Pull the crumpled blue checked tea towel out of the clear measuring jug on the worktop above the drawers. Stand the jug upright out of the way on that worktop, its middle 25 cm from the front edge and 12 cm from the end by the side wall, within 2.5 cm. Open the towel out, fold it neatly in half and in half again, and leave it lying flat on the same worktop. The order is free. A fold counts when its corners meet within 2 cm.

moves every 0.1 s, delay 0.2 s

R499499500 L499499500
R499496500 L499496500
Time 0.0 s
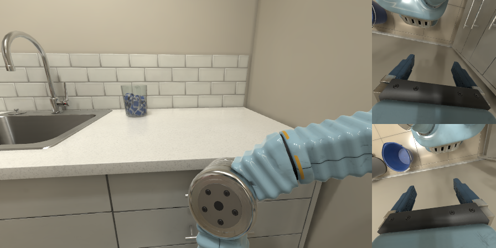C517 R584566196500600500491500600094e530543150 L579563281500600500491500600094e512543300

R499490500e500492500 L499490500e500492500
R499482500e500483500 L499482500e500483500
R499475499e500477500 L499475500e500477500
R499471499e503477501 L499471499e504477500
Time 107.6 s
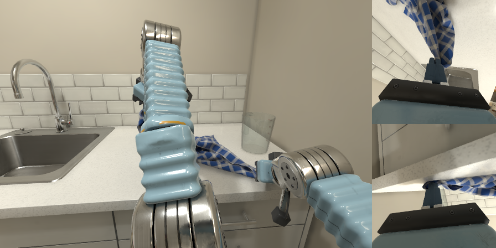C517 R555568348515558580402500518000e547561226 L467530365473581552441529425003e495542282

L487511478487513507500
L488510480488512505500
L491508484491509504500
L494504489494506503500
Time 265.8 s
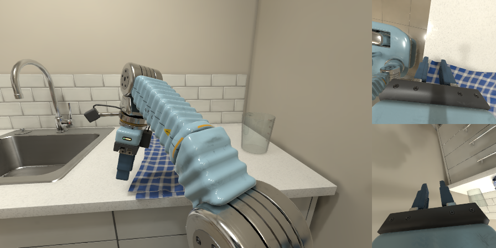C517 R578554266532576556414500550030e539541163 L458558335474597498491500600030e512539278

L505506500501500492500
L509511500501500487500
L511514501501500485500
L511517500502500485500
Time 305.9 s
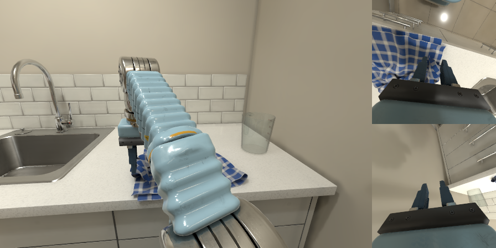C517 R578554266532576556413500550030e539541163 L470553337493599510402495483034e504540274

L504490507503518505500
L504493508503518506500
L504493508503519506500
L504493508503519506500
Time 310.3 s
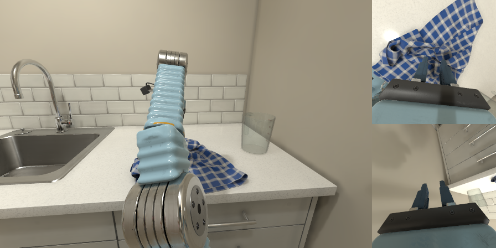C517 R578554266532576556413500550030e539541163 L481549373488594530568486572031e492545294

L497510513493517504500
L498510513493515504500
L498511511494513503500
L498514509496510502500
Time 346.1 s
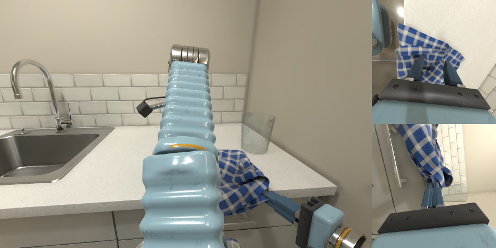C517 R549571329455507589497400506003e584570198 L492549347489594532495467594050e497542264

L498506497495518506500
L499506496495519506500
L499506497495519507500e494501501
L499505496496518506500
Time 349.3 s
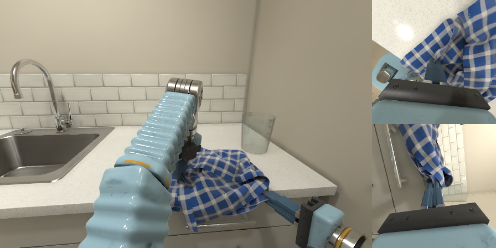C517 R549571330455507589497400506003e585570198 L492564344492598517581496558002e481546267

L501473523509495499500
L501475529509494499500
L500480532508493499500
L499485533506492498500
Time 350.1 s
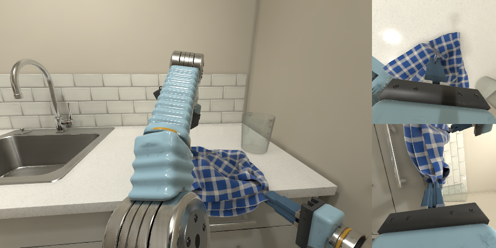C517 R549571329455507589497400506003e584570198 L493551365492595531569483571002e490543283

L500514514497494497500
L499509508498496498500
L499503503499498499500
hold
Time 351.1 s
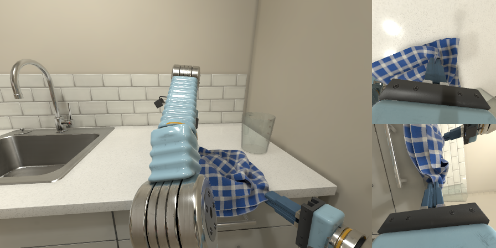C517 R549571329455507589497400506003e585570198 L493557371494597525561484577002e494543289

L500509500497500499540
L499505499498500500540
L499499499500499500500
L499488498503499500500
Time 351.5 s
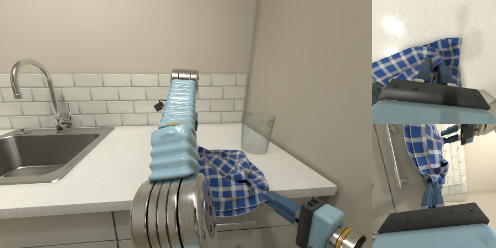C517 R549571329455507589497400506003e585570197 L493561372495598521561486578037e494543290

L499478496507499501500
L498469495510498502500
L498465495511498502500
L498470496509498502500
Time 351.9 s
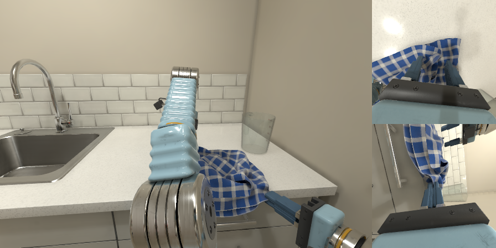C517 R549571329455507589497400506003e585570197 L493556371494596527560482578056e493543288

L498479496506499501500
L499489498
L499495498502500500500
hold
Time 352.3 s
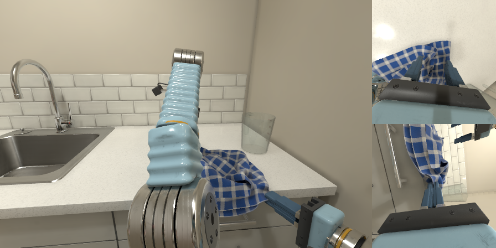C517 R549571329455507589497400506003e585570198 L493545370491592537559475577056e494543287

hold
hold
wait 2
Le496501503
Le493503505
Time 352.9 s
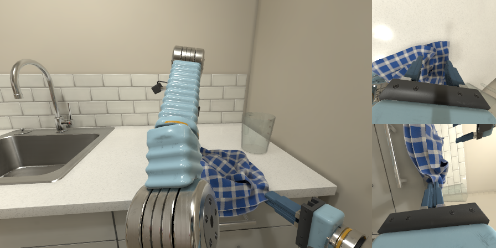C517 R549571329455507589497400506003e585570198 L493545370491592538559474577056e494543286

Le491503504
L497498497502498500500
L496498493505497500500
L493498487509494499500
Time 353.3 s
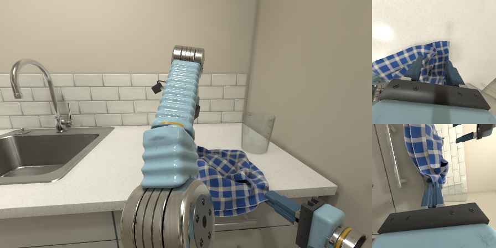C517 R549571329455507589497400506003e584570197 L493545370491592538559474577056e491543287

L491498481512492498500
L489497478514491498500
L489497477516490498500
L489497477517490498500
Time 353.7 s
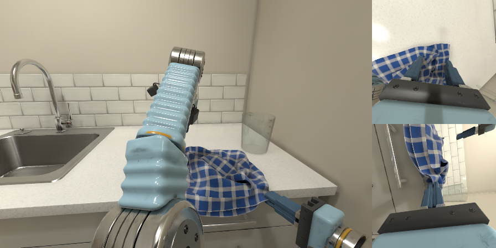C517 R549571329455507589497400506003e585570198 L490545364488586549551463577056e484545272

L489497477516491497500
L489497477516492496500
L489498476516492496500
L490498476517492496500
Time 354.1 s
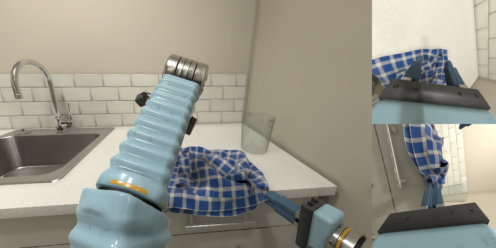C517 R549571330455507589497400506003e585570198 L486545356483573566539444573056e479550253

L492499475517492495500
L495501474518493495500e494526458
L498502473518494495500e488531461
L499504473518495494500e485535464
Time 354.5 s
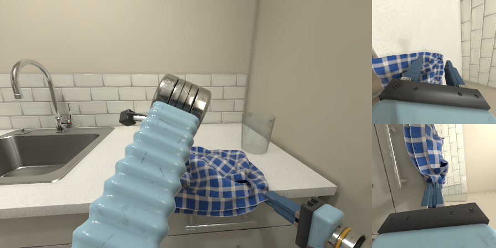C517 R549571330455507589497400506003e584570198 L483545347479557579528426561056e478559235

L501504473518496494500e482537469
L502505472518497494500e477542474
L502505472518498493500e475543480
L501505475516499493500e472541489
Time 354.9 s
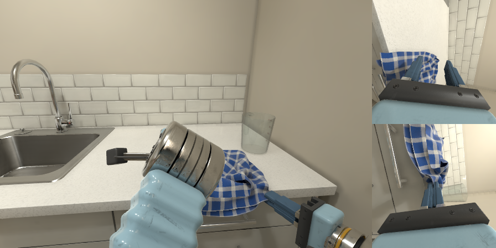C517 R549571330455507589497400506003e584570198 L483547336477536590518410541056e470574222

L502504479514499494500e453539515
L502504481513499495500e429538553
L500504480514499494500e426536578
L499503479515500494500e444531576
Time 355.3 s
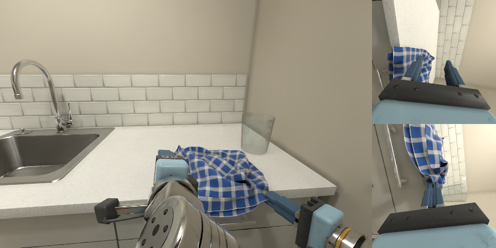C517 R549571330455507589497400506003e584570198 L484549326477518596509402520056e452590227

L499502483512500495500e470520552
L500501488508500496500e485511530
L500500494e495503513
Le499499505
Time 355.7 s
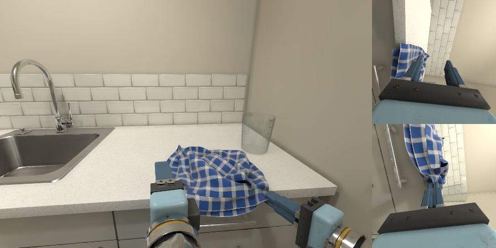C517 R549571330455507589497400506003e585570198 L484551319478501598501400501056e436601249

hold
L500498499
hold
hold
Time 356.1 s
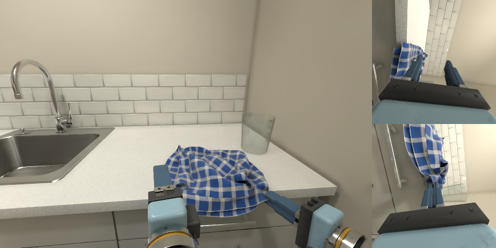C517 R549571330455507589497400506003e585570198 L484551318478500598500400500056e435601251

L500499499
L501499499
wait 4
Re498502501 L500501500e500503501
R500498500 L499504500e500506501
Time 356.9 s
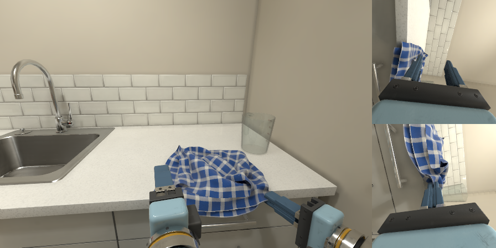C517 R549571330455507589497400506003e585570198 L484551318478500598500400500056e436600250

Re494504500 L499508499e500510500
R500497499e493504500 L499511499e500512500
Re491506499 L500514499e500515500
Re489507500 L500517499e500518500
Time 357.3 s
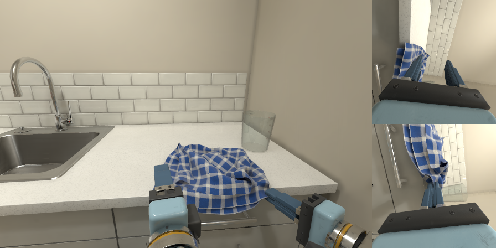C517 R549568330455507589497400506003e583568198 L484551318478500598500400500056e436600251

Re488509500 L500519499e500520500
Re487510501 L500520499e500521500
Re487512501 L500520499e500521500
Re487513502 L500520499e500522500
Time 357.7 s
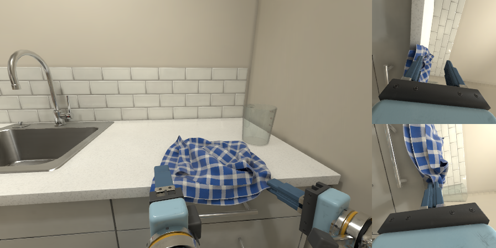C517 R549560330455507589497400506003e578564198 L484551318478500598500400500056e436600251

Re488513502 L499519499e500521500
Re490512502 L499518499e500520500
R500499500e491511502 L500516499e500517500
Re493510502 L500513500e500514500
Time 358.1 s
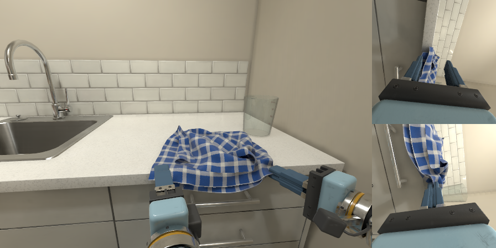C517 R549551330455507589497400506003e574560199 L484551318478500597500400500056e436600251

R500499499e495508502 L500510500e500511500
Re497506501 L500506499e500508500
hold
L500500499
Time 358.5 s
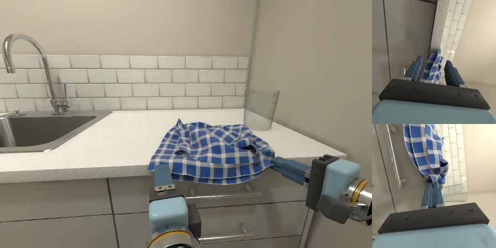C517 R549546330455507589497400506003e571558199 L484551318478500598500400500056e436600251

hold
hold
hold
L499499503500501500497e497501508
L498498508500502500500e494502518
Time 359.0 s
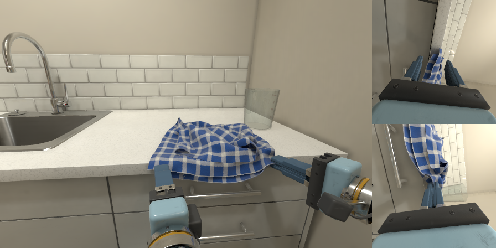C517 R549546330455507589497400506003e571558199 L484551318478500598500400500056e436600251

L497498512500503500500e492503527
L497497514501503500500e493504526
L497497515501504500500
L497497515500504500500
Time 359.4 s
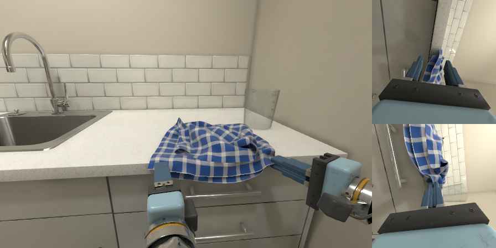C517 R549546330455507589497400506003e571558199 L484551322481500598500400500053e433601259

L497495511500503500500
L499493505
L500491501
L500490499500500500460
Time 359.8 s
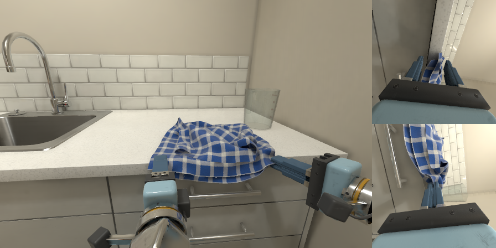C517 R549546330455507589497400506003e571558199 L483549327486500599500400500053e432602264

L500491499500500500460
L500493499501500500460
L499495499501500500468
hold
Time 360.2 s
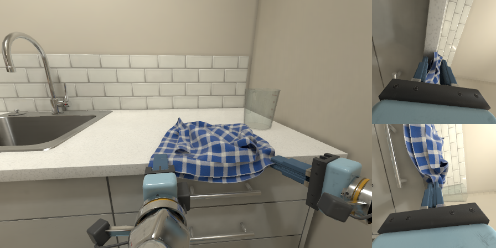C517 R549546330455507589497400506003e571558199 L483546327486500599500400500018e433600264

hold
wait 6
R500497499 L500497499
R500491499e499492500 L500491499e500492500
R500483499e500484500 L500483499e500484500
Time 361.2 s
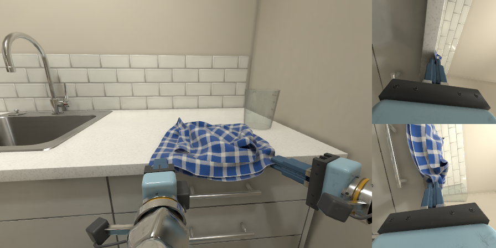C517 R549546330455507589497400506003e571558199 L483546327486500599500400500003e433600264

R499475499e499477501 L500475499e500477500
R500471499e497476502 L500471499e501473500
R500472499e498477501 L500472499e501475500
R500476499e500478500 L500477498e500478500
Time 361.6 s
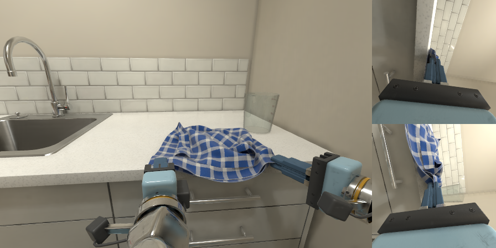C517 R549545330455507589497400506003e570557199 L483545327486500599500400500003e433598264

R499476499e500478500 L500476498e500478500
R500477499e500478500 L500477499e500478500
R500477499e500478500 L500477499e500478500
R500478499e501478500 L499478499e499480500
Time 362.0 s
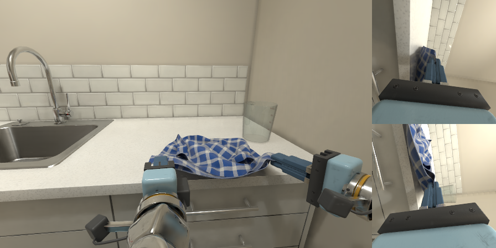C517 R549544330455507589497400506003e570557200 L483544327486500599500400500003e433598264

R500483499e504480499 L499483499e498483500
R500491499e503489499 L500491499
Re502496500
hold
